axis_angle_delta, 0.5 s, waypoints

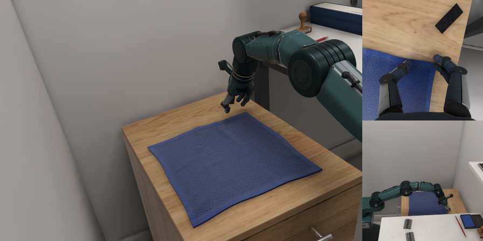R 746 10 43, 44 0 -90, 20 -97 10, 39, tips 0 -27 123, 10 26 123, -10 26 123. Camera -17 433 524, 82 -27 -50, -39 -91 -15

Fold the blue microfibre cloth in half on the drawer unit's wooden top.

position: -0.8 0.2 -2.4; rotation: 0.06 1.00 -0.01 2.0; gripper: 4.0; thumb: 0.0 0.0 0.0; index: 0.0 0.1 0.1; middle: 0.0 0.1 0.1
